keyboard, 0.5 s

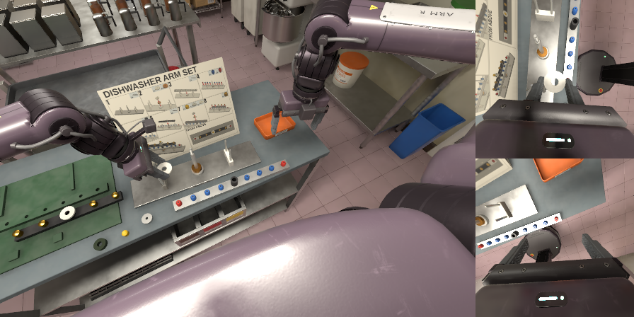R 165 456 393, 0 100 -1, 99 0 14, 110. L -218 515 289, 35 93 15, 39 0 -92, 43. Base. Camera 1479, 0 85 53, 100 0 0

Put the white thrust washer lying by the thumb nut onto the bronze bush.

R> d1 L> d60 r4 w71 x10
